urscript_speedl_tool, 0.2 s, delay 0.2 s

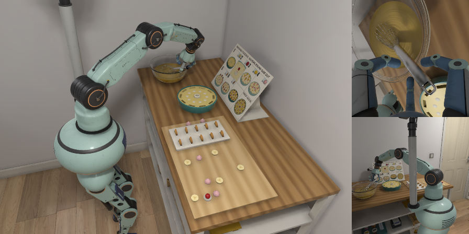R 38 793 1463, -29 91 30, 64 42 -64, 47, tips 0 -30 132, 28 15 133, -28 16 133. Base. Camera 921, 0 63 77, 100 0 0

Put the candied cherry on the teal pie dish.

speedl(in_tool([-0.004, 0.003, -0.047, 0.00, 0.00, 0.00]), a=5)
rq_move(172)
set_thumb([0.000, 0.000, 0.000])
set_index([0.000, 0.000, 0.000])
set_middle([0.000, 0.000, 0.000])
set_base([0.000, 0.000, 0.00])
